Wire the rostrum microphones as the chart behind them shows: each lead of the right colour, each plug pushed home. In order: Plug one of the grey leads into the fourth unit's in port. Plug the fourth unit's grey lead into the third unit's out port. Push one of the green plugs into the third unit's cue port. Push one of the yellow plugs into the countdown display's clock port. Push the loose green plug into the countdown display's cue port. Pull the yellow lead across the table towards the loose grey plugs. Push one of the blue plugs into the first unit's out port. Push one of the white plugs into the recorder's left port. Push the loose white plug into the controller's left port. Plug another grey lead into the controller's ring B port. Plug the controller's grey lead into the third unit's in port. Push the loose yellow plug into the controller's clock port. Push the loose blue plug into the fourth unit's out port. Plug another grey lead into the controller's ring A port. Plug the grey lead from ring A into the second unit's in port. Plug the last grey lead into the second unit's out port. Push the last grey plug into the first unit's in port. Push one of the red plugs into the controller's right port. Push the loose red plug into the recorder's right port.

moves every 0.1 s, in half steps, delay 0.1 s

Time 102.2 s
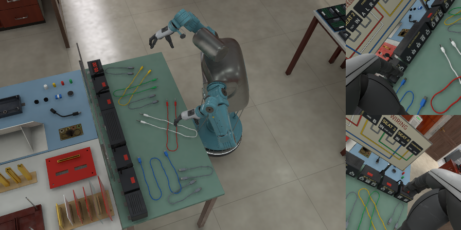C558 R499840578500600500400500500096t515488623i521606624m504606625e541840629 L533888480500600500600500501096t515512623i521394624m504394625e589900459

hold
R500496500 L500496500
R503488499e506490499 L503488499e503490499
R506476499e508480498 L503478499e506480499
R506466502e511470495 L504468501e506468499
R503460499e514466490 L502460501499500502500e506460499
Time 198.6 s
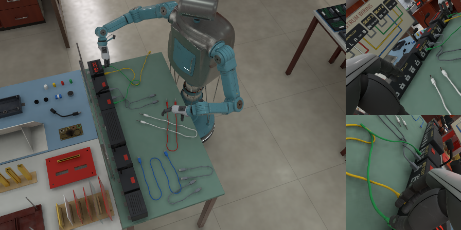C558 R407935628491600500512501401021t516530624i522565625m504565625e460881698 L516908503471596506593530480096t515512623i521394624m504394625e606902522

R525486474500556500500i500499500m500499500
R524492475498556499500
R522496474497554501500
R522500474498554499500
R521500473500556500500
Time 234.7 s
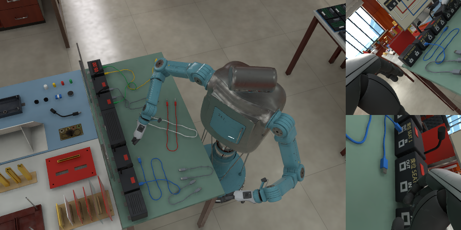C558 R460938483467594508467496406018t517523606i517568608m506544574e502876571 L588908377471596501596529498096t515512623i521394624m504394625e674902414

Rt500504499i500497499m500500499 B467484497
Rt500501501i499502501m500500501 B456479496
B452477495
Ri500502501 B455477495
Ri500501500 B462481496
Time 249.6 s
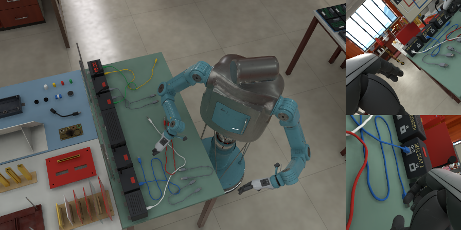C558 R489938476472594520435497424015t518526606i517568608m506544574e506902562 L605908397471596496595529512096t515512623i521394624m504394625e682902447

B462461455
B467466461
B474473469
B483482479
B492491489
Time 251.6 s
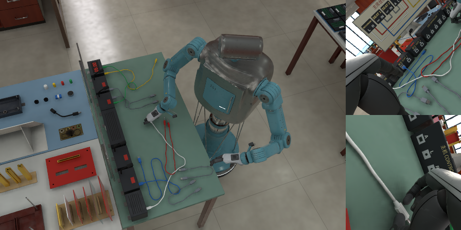C558 R481954523478594526417497444010t517530606i518565608m506544574e515907598 L579908427471596501596529497096t515512623i521394624m504394625e666902461

hold
Rt500502500i500497500
Rt500504500i500495500
hold
Rt501504500i501495500
Ri500495500
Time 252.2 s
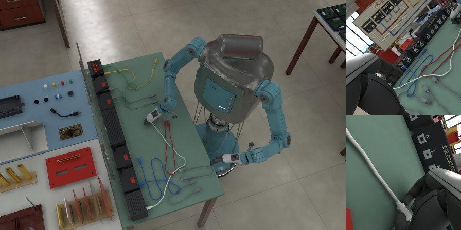C558 R481954523478594526417496444005t517533606i518561607m506544574e515907598 L579908427471596501596529497096t515512623i521394624m504394625e666902461

Rt500502500
Rt500499499i500499499
R501498503t501503498i501496498m500500498
R501474498500496500500t501508495i502492495m500500497
R498444492500488500500t501511495i502490495m500500497
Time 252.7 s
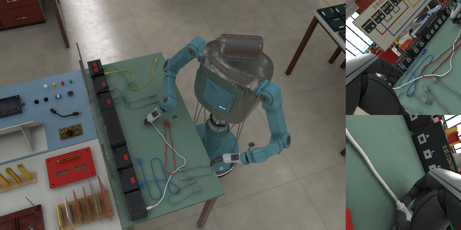C558 R481953523479594526417497444002t518534605i519558607m506544573e515907598 L579908427471596501596529497096t515512623i521394624m504394625e666902461

R489430480498470499500t500506498i501494497m500500497e457472510
R481434470497456498500m500500497e443460517
R476456467497448498500i501493497m500500497
R473478465498446496500t500507497i501492496m500500497
R469494464499446494500t501509496i502490495m500500497
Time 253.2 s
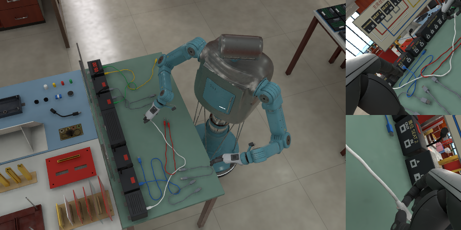C558 R477939516472595516441496419001t518535606i519558608m507544569e502897601 L579908427471596501596529497096t515512623i521394624m504394625e666902461

R469504464497444493500t501510495i502489494m500500497
R468508466496444495500t501512494i502488493m500500497
R466510465496444495500t501513493i502487492m500500497
R462514464499446494500m500501498
R455518462499446494500m500501498
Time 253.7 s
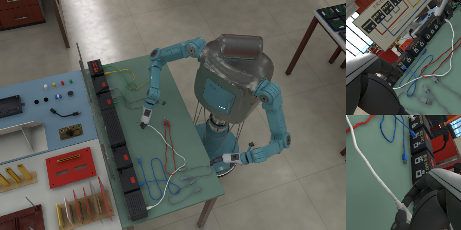C558 R469940506472596501488497401000t518535605i519557608m507544564e491887600 L579908427471596501596529497096t515512623i521394624m504394625e666902461

R444526462499448494500
R435530463498452496500
R445526470497466498500
R460522480498480499500
R481514492
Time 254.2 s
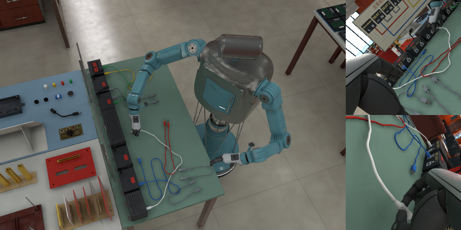C558 R455947496477597490527496404001t517535605i519557608m507545563e486884586 L579908427471596501596529497096t515512623i521394624m504394625e666902461

hold
R500500500t502511495i502488493
Rt502506497i501492495
Rt501504499i501494497
R497502498501500496500
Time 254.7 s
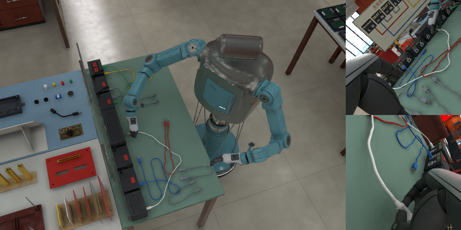C558 R453948496478597490529497404001t518535605i518557608m507545563e486884585 L579908427471596501596529497096t515512623i521394624m504394625e666902461

R493502495502500494500
R492500494i501494496
R494500498501502498500
R494500498
R494500498
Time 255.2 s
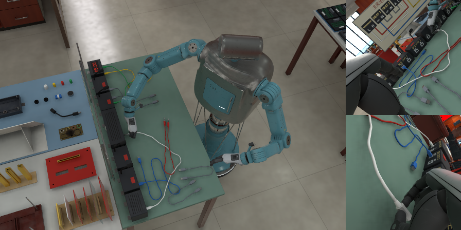C558 R452948495481598491528497404002t518534606i519557608m507545563e485884582 L579908427471596501596529497096t515512623i521394624m504394625e666902461

R491500496
R486500495
R480498494
R473498494500500500500t499507497i501493496
R482500495t499509496i501492496
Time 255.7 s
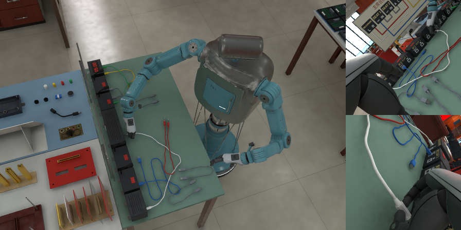C558 R449948494481598491528497404002t519534606i519557607m507545563e485884578 L580908427470596501595530497096t515512623i521394624m504394625e666902461

Rt500510495i502491495
R494498501t500510495i502491494
Rt500510495i502490494
hold
R499500502
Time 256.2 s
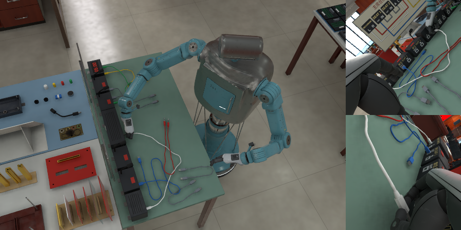C558 R448948493481598491529497404000t519537605i520555606m507545563e485884577 L579908427471596501596529497096t515512623i521394624m504394625e666902461

R509500504i501489493
R520500506t500511494
R525500510t500509496i500491495
R522500507t500505497i500495497
R511500505t501504498i501496498
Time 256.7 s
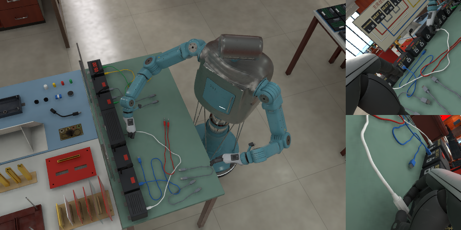C558 R452948495481598491528497404000t517535606i519556607m507545563e486884582 L579908427471596501596529497096t515512623i521394624m504394625e666902461

R504500501
hold
hold
hold
hold
R499500497
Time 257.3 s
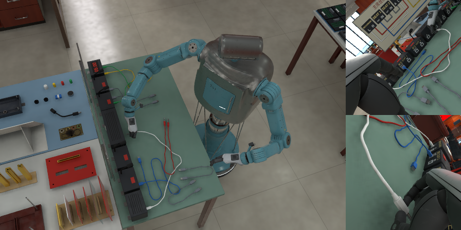C558 R453948495481598491528497404002t518534606i519557607m507545563e486884582 L579908427471596501596529497096t515512623i521394624m504394625e666902461

hold
hold
hold
hold
R500500500499482502500
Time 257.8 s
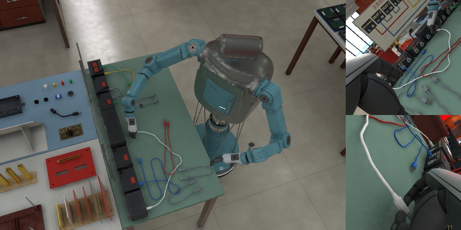C558 R453948495481598491529497404002t518534606i519557607m507545563e486885582 L579908427471596501596529497096t515512623i521394624m504394625e666902461

R499500502496468502500
R499500502496476502500
hold
R498500499
R494500498
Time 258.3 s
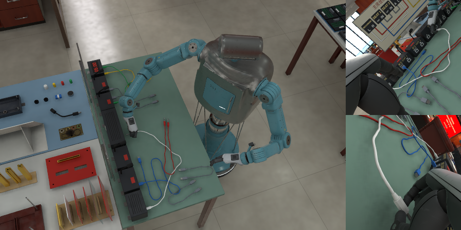C558 R452948495481597486543495410002t518534606i519557607m507545563e486885580 L579908427471596501596529497096t515512623i521394624m504394625e666902461

R489500498
R486502495
R480500494
R478498493
R486500495
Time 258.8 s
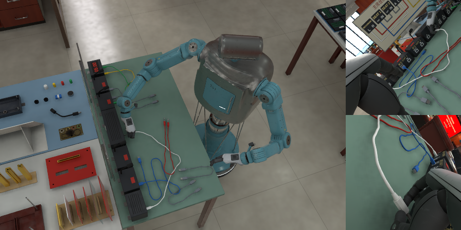C558 R448948494481597486543495410002t518534606i519557607m507545563e485884575 L579908427471596501596529497096t515512623i521394624m504394625e666902461

hold
hold
hold
R511500502
R522500507
R526500508
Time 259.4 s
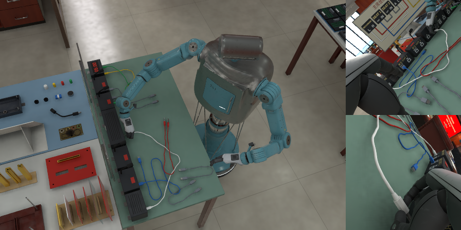C558 R449948494481597486543495410002t518534606i519557607m507545563e485885577 L579908427471596501596529497096t515512623i521394624m504394625e666902461

R524500507
R514500505
R506500502
hold
hold
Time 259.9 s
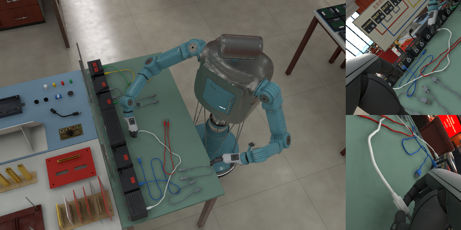C558 R453948495481597486543495410002t518534606i519557607m507545563e486885580 L579908427471596501596529497096t515512623i521394624m504394625e666902461

R492500497501498498500
R485502497
R488500497501498498500
R491500499
R491498496
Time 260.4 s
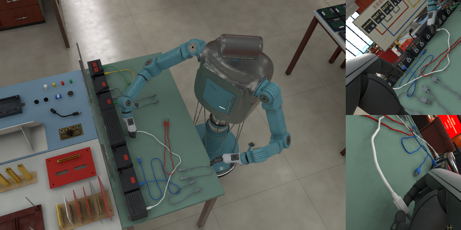C558 R451948494482598487544496410002t518534606i519557607m507545563e485885577 L579908427471596501596529497096t515512623i521394624m504394625e666902461

R486500495
R480500494
R477500494
R486500495
hold
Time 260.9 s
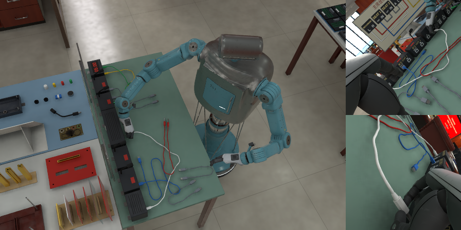C558 R446948493483598487544496410002t518534606i519557607m507545563e485884572 L579908427471596501596529497096t515512623i521394624m504394625e666902461

hold
hold
Rt500504498
R501500498t500502499i500498499
Rt500499500i500501500
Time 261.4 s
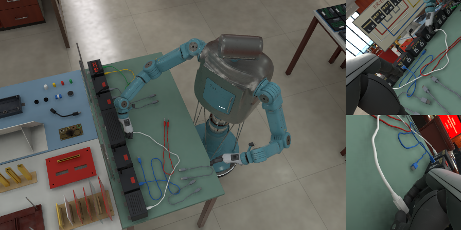C558 R446948493482598487544496410002t518534606i519557607m507545563e485884572 L579908427471596501596529497096t515512623i521394624m504394625e666902461

R503500499499502502500i500501500
R510500507495514514500t500498501i500502500
R518500512493524524500t500497501
R520498509492516519500t500496500i500503500e503498560
Ri500503499m500500501
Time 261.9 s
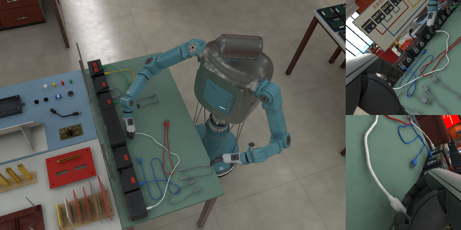C558 R449948494469594486534497406007t518530607i518560608m507545563e486885583 L579907427470596501595530497096t515512623i521394624m504394625e666902461

Rt500499499i500503500m500499505
Ri499502500m500498507
Rt499501500m500498508
Rm500500506
R502498501500508500500t499497500i499504500m500501504
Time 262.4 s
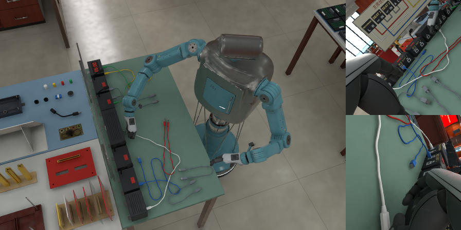C558 R449948494469594485534496406009t518530606i518564608m507542571e486884583 L579908427471596501596529497096t515512623i521394624m504394625e666902462

R504490505502528501500m500501503
R506482509502544501500
R508476506500548500500i500501500
R508476506498550499500
R505476506498552499500
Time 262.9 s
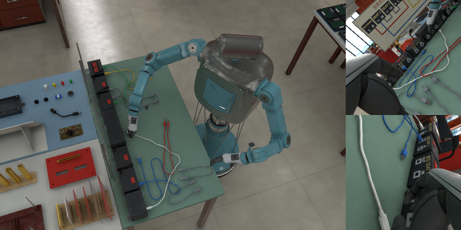C558 R451944496466594497499497400014t517526606i517567608m507543574e487885589 L579908427471596501596529497096t515512623i521394624m504394625e666902462

R505478506500552500500
R504476508500550500500
R504480505499544502500
R502490504
R501496503500508500500
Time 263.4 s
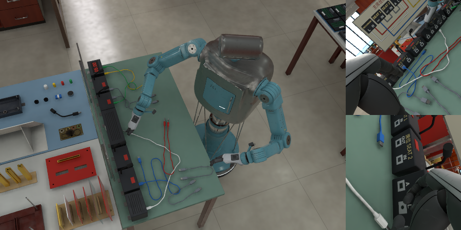C558 R452938498467594510461496408014t517526606i517567608m507543574e491891587 L579908427471596501596529497096t515512623i521394624m504394625e666902462

R499500502
hold
R498510499502498501500i500499500
R492532504502496501500t500503499i500497499m500500499
R487552508500494500500t500501500i500499500m499500500
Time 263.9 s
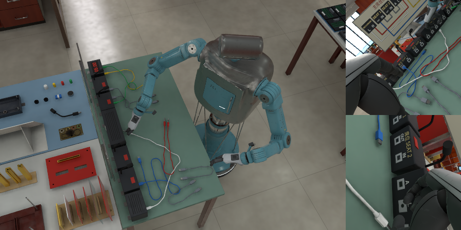C558 R451941499467594510462497408013t517527606i517566607m507543574e492891587 L579908427471596501596529497096t515512623i521394624m504394625e666902462

R487558508500494500500t500504499i500497499m500500499
R489554505500496500500t500499500i500500501m500500501
R495542504t500502499i500497499m500500499
R499528502t500500501i500500501m500500501
Rt500500501
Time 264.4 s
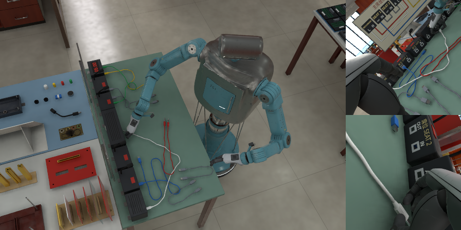C558 R449954500467594509464497407010t517529605i518564607m506543573e494894586 L579908427471596501596529497096t515512623i521394624m504394625e666902462

hold
Rt500501500i500499500
Rt500504500i500495500
hold
Rt501504500i501495500
Ri501495500
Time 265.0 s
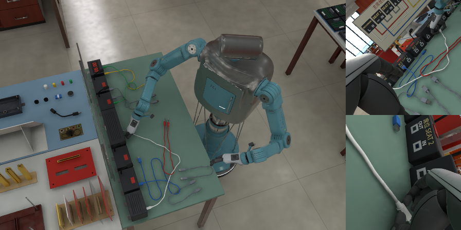C558 R449954500467594509464496407004t517533606i518560608m506543574e494894586 L579908427471596501596529497096t515512623i521394624m504394625e666902462

Rt500502500i500495500
Rt500498500i500499500
Rt500502498i500497498m500500498
Rt501506496i501495496m500500497
Rt501508496i501494496m500500497
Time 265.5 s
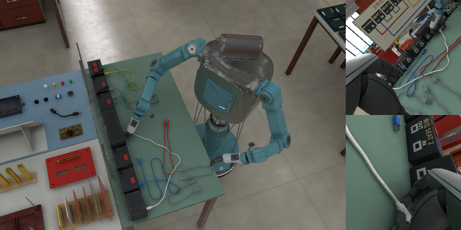C558 R449954500467594509464497407002t518534605i518558607m506543573e494894586 L579908427471596501596529497096t515512623i521394624m504394625e666902462

R500502500i501493497m500500497
Rt500503499i501495498m500500497
Ri501496499m500500497
Ri501495498m500500497
R500500500t500505498i501494498m500500497
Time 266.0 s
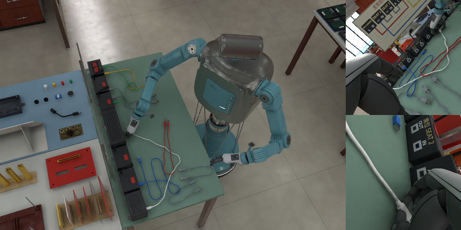C558 R449954500467594509464496407002t518534605i519558607m507543568e494894586 L579908427471596501596529497096t515512623i521394624m504394625e666902462

R508484496500498500500t501509496i502490495m500500497
R516460491500496500500t501511495i502489494m500500497
R518436488498488499500t500507497i501493496m500500497
R520422489499476497500t500505498i500494497m500501498
R523442494499464494500t501507497i501493496
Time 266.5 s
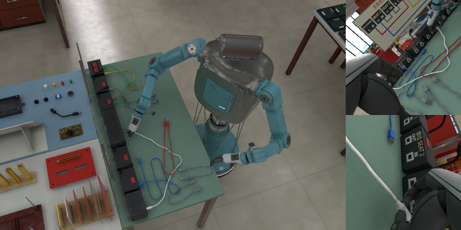C558 R452942498467594506473496404001t518534606i519557608m507544564e491890589 L579908427471596501595529497096t515512623i521394624m504394625e666902462

R530474499500456493500t501508496i502491495m500501499
R530500501500452493500t501510495i502490494
R526516501500450493500t501511494i502488493
R505530496500454493500t501513494i502487492
R482538490500458493500t501511494i502489493
